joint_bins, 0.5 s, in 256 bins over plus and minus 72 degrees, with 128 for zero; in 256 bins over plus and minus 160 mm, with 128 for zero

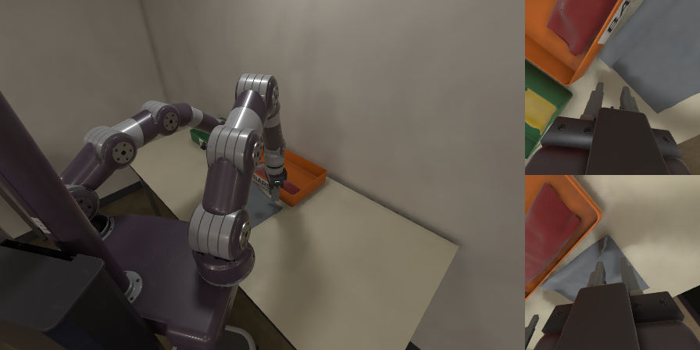R joints 5 40 16 97 0 26 61, 468 -222 95, 0 0 -100, -91 -42 0, 30. L joints -18 65 9 54 4 42 -82, 612 3 88, 15 -10 -98, -98 11 -16, 33. Torso joints 806. Base. Camera -231 -354 760, 76 19 -62, 22 -97 -3

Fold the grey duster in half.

126 124 130 132 128 126 93 92 129 121 130 135 128 132 107 105 128 128 128 128
